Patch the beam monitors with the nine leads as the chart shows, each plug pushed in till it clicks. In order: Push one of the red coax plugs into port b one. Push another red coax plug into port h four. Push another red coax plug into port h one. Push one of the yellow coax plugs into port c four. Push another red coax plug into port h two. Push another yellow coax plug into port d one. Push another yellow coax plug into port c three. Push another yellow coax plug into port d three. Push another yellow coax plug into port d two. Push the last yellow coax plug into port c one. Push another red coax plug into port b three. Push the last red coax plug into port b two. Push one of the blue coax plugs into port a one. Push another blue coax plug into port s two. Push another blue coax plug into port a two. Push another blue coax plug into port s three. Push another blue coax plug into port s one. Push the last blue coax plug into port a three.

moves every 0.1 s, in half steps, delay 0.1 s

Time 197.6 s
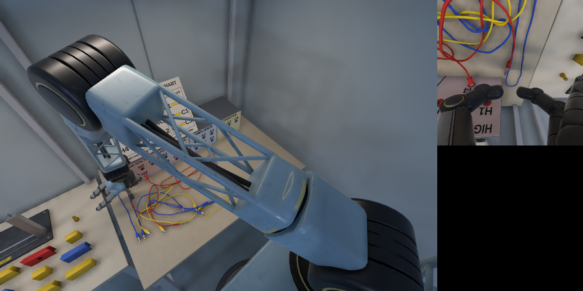C549 R389709371473594521422491438024t500475657i530625657m500522660r470625657e451542323

hold
hold
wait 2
R499512499503504503500
R497526497507508507500
R494550494513516515500e490542513
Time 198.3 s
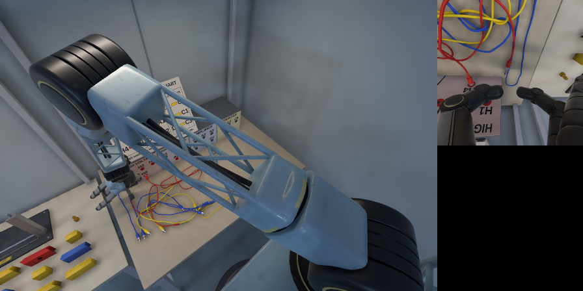C549 R389711371471593523421491439024t500475657i530625657m500522660r470625657e450544323

R493566496520524523500e487562518
R496578496527530527500e476586507
R496578493528530525500e467596487
R497570492523522520500e472590486
R499556496514512511500e480572489
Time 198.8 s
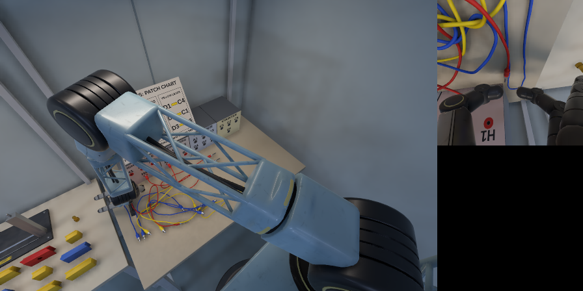C549 R387727371463581546412485455024t500475657i530625657m500522660r470625657e444564323

R499540501509504506500e489550494
R500528500e496532501
R501516499e497518500
Re499506499
hold
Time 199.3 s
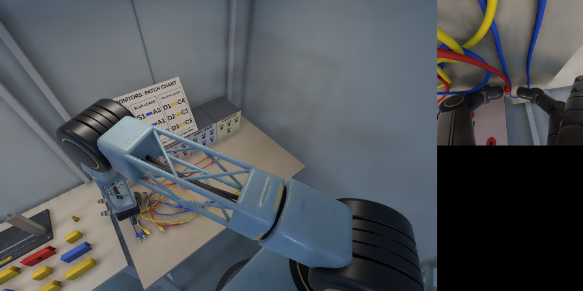C549 R387735371462577552411484457023t500476657i530625657m500522660r470625657e443571322

Rt500499501
hold
hold
Rt500503501m500497500
Rt500504501m500495500
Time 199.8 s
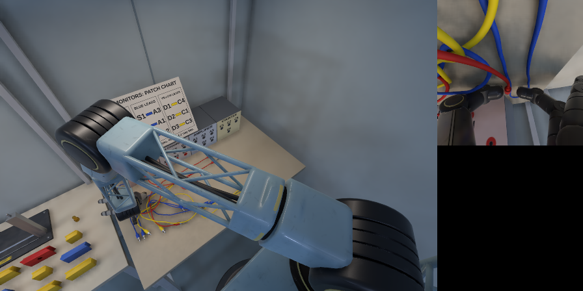C549 R387735371462577552411484457023t500476657i530625657m500522660r470625657e443571322

Rt500504501
Rt500504500m500495500
Rm500495500
Rt500503500m500495500
R500502500t500503500m500495500
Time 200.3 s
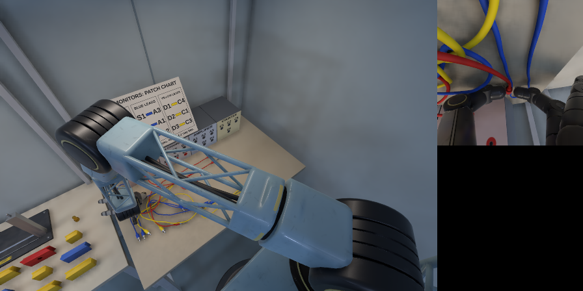C549 R387735371462577552411484457010t500481657i530625657m500514660r470625657e443571322

Rt500500501m500499500
Rt500502499i500499501m500495497r500498502
Rt500503499i500498502m500494497r500495504
Ri500497503
Rr500496503
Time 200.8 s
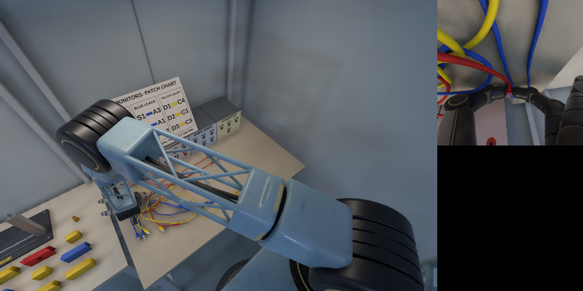C549 R387735371462577552411484457007t500482657i530623658m500513660r470622660e443571322

Ri500498502r500497502
Rr500497502
Ri500499501
hold
hold
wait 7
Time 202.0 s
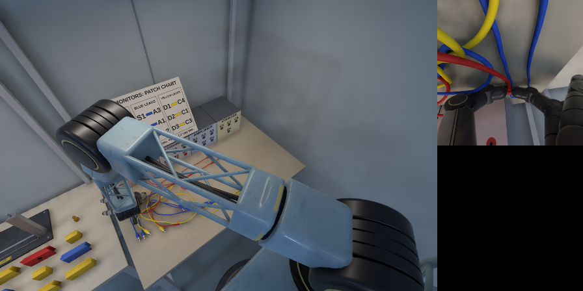C549 R387735371462577552411484457007t500482658i530620661m500512660r470617663e443571322

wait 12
Rt500501499i500501499m500499498r500502499
Rt500496500i500503497m500505500r500505496
Rt500493501i500504496m500509500r500507495
Rt500493501m500510500r500506495
Rt500493501m500507500
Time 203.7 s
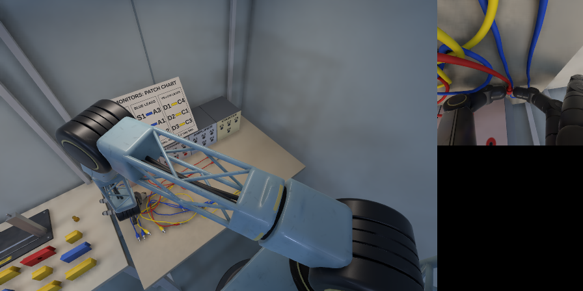C549 R387735371462577552411484457016t500479657i530620661m500518660r470623658e443571322

Rt500494501m500503500
Ri500505496r500503497
Rt500496502r500504496
Rt500496502i500505496
Ri500502498
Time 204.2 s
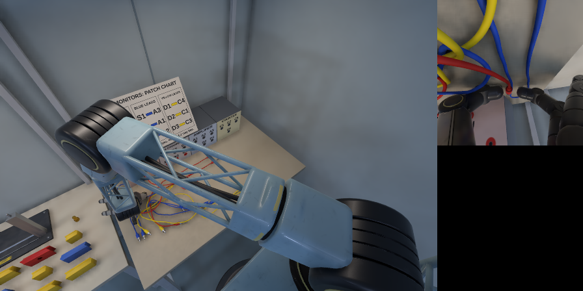C549 R387735370462577552411484457025t500475657i530624657m500523660r470622659e443571322

Rt500497502
Rt500497503
Ri500502498
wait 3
Rt500498503
R501502501
R501486501
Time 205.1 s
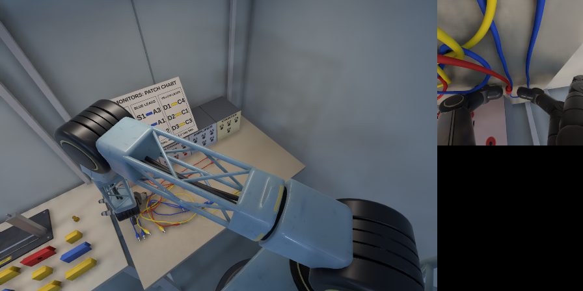C549 R387735370462577552411484457025t500475658i530623659m500523660r470622659e443571322

R501466501497500500500
R503432497489498492500t500499500
R507412493477496483500t500501498e515394482
R506412491473496479500t500502498e513398467
R507432493472496478500e497426438
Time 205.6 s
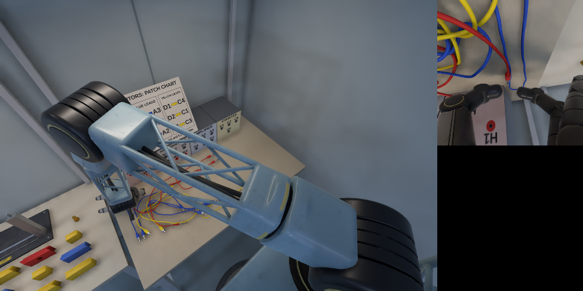C549 R388721369467584543411487457026t500474659i530623659m500523660r470622660e445553319

R504444493473498479500
R500450492479498485500
R501462490487500490500
R504480499
hold
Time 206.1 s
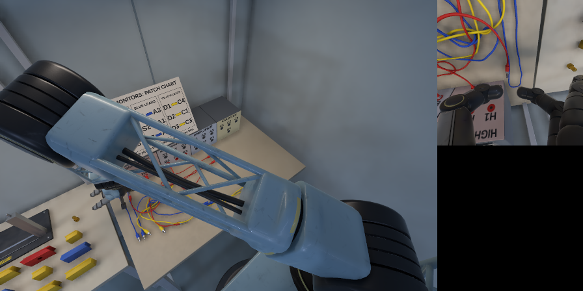C549 R389709367477593528410491457025t500475658i530623659m500523660r470622660e443544304

hold
hold
hold
hold
hold
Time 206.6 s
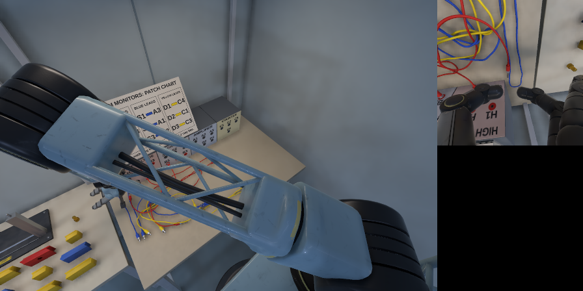C549 R389709367478594528410491458025t500475658i530623659m500523660r470622660e442545304

R499514501503500503500
R497528503506500506500
R497548509514502511500
R494558511521502515500
R496568510527502521500e516566592
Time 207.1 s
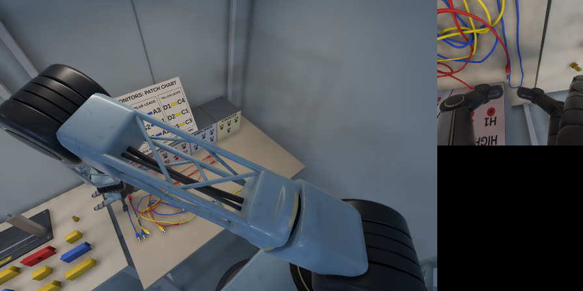C549 R389718369473589536410489458025t500475658i530623659m500523660r470622660e444551314

R493574507531502525500e509588576
R492572503526502522500e503590554
R493562501517502514500e497580528
R494544503e497554514
R499532501e497536506
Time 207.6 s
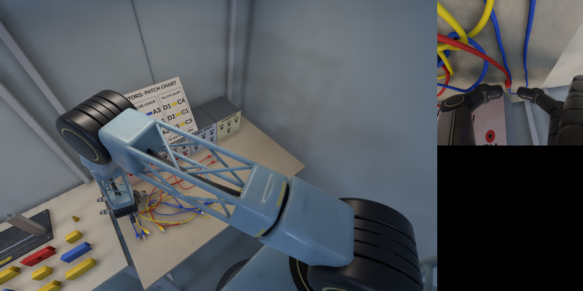C549 R387734370462577551411485457025t500475658i530623659m500523660r470622660e444569324

R500516500
hold
hold
hold
Rt500499501
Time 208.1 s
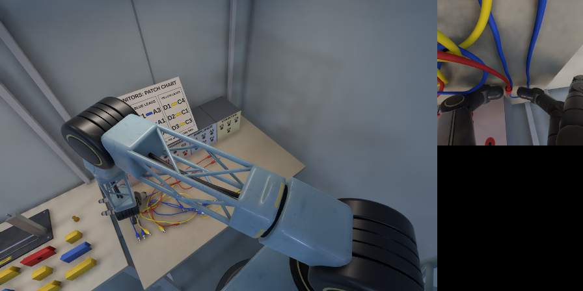C549 R387735371462577552411485457024t500476657i530623659m500523660r470622660e444571325

hold
hold
hold
hold
Rt500498502
